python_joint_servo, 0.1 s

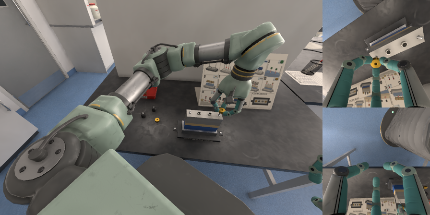R joints 95 45 -59 133 -121 145 126, 326 -205 1032, 0 0 -100, 0 100 0, 41, tips 0 -29 146, 24 14 146, -24 14 146. L joints 93 17 -73 94 -139 138 147, 489 44 990, 0 0 -100, -53 85 0, 19, tips 0 17 146, 16 -9 146, -14 -9 146. Torso joints 293. Base. Head 37 46. Camera 91 47 1329, 55 42 -72, 60 -80 0
right.servo_j([1.654, 0.793, -1.038, 2.328, -2.111, 2.536, 2.199])
right.gripper.move(0.041)
right.move_thumb(0.000, -0.029, 0.146)
right.move_index(0.024, 0.014, 0.146)
right.move_middle(-0.024, 0.014, 0.146)
left.servo_j([1.614, 0.296, -1.271, 1.633, -2.426, 2.405, 2.567])
left.gripper.move(0.019)
left.move_thumb(0.000, 0.017, 0.146)
left.move_index(0.016, -0.009, 0.146)
left.move_middle(-0.014, -0.009, 0.146)
torso.move(0.293)
base.move(0.000, 0.000, 0.000)
head.move(0.642, 0.800)

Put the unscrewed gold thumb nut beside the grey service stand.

right.servo_j([1.654, 0.794, -1.038, 2.328, -2.111, 2.536, 2.199])
right.move_index(0.025, 0.014, 0.147)
right.move_middle(-0.025, 0.014, 0.147)
left.servo_j([1.655, 0.250, -1.287, 1.564, -2.401, 2.398, 2.496])
left.gripper.move(0.004)
left.move_thumb(0.000, 0.009, 0.142)
left.move_index(0.007, -0.002, 0.141)
left.move_middle(-0.004, -0.002, 0.140)
head.move(0.640, 0.800)
